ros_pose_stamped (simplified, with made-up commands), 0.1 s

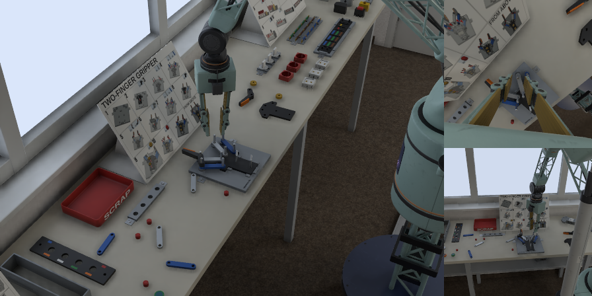R 717 203 896, 0 1 -100, -81 -59 -1, 36. Base. Camera -1 1554 2105, 35 -68 -65, -89 -46 0
pose: {position: {x: 0.7174, y: 0.2033, z: 0.8959}, orientation: {x: -0.891, y: 0.454, z: 0.001, w: 0.006}}
gripper: {position: 0.0363}
base: {forward: 0.0000, left: 0.0000, turn_left: 0.000}

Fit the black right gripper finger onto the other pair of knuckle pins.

pose: {position: {x: 0.7229, y: 0.1321, z: 0.8887}, orientation: {x: -0.893, y: 0.451, z: 0.000, w: 0.003}}
base: {forward: 0.0000, left: -0.0001, turn_left: 0.000}
